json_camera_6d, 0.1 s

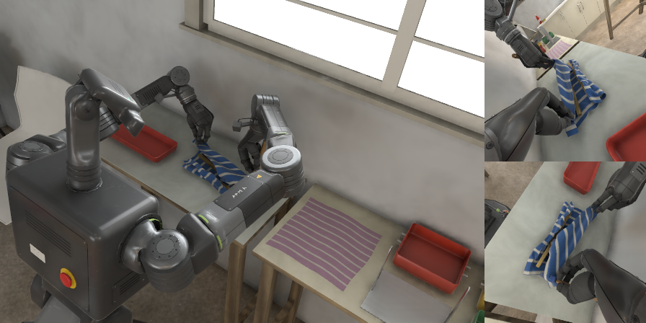R 38 25 1370, 25 94 25, -62 -4 78, 2, tips 17 35 124, 25 52 124, 6 53 125, -10 44 56, -22 41 51. L -151 -76 1517, -2 79 61, -76 -41 51, 0, tips 13 -45 124, 25 -51 126, 7 -55 127, -10 -43 56, -22 -42 51. Base. Camera 1757, 7 -77 -64
{"right": {"position": [0.038, 0.025, 1.370], "rotation": [-0.743, 0.349, -0.571, -0.622, -0.044, 0.782], "gripper": 0.002, "thumb": [0.017, 0.035, 0.124], "index": [0.025, 0.052, 0.124], "middle": [0.006, 0.053, 0.125], "ring": [-0.010, 0.044, 0.056], "little": [-0.022, 0.041, 0.051]}, "left": {"position": [-0.151, -0.076, 1.517], "rotation": [-0.655, 0.454, -0.604, -0.756, -0.411, 0.510], "gripper": 0.000, "thumb": [0.013, -0.045, 0.124], "index": [0.025, -0.051, 0.126], "middle": [0.007, -0.055, 0.127], "ring": [-0.010, -0.043, 0.056], "little": [-0.022, -0.042, 0.051]}, "base": [0.000, 0.000, 0.000]}

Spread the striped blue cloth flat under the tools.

{"right": {"position": [0.039, 0.026, 1.369], "rotation": [-0.747, 0.348, -0.566, -0.614, -0.037, 0.788], "gripper": 0.000, "thumb": [0.021, 0.074, 0.102], "index": [0.019, 0.036, 0.116], "middle": [0.004, 0.037, 0.115], "ring": [-0.011, 0.044, 0.055], "little": [-0.021, 0.041, 0.051]}, "left": {"position": [-0.152, -0.076, 1.518], "rotation": [-0.654, 0.454, -0.605, -0.756, -0.414, 0.507], "gripper": 0.000, "thumb": [0.020, -0.083, 0.101], "index": [0.017, -0.028, 0.114], "middle": [0.004, -0.030, 0.112], "ring": [-0.010, -0.042, 0.056], "little": [-0.022, -0.042, 0.051]}, "base": [0.000, 0.000, 0.000]}
